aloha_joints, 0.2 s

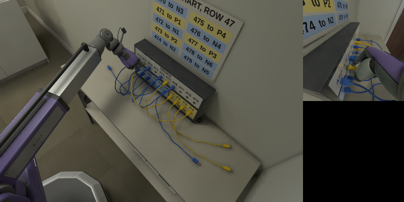R joints -35 96 243 -50 -87 130, 780 321 164, 59 6 -80, 11 -99 1, 0, tips 14 40 121, 15 64 122, 7 32 70, -8 29 64, -17 31 56. Torso joints 542. Base. Camera 419 -312 873, 33 46 -82, 85 -52 5
[-0.618, 1.673, 0.243, -0.868, -1.514, 2.274, 0.00, 0.014, 0.040, 0.121, 0.015, 0.064, 0.122, 0.007, 0.032, 0.070, -0.008, 0.029, 0.064, -0.017, 0.031, 0.056, 0.542, 0.000, 0.000, 0.000]

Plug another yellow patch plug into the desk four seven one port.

[-0.617, 1.672, 0.244, -0.868, -1.511, 2.274, 0.00, 0.019, 0.060, 0.112, 0.019, 0.044, 0.117, 0.007, 0.032, 0.070, -0.009, 0.029, 0.063, -0.016, 0.030, 0.057, 0.542, 0.000, 0.000, 0.000]
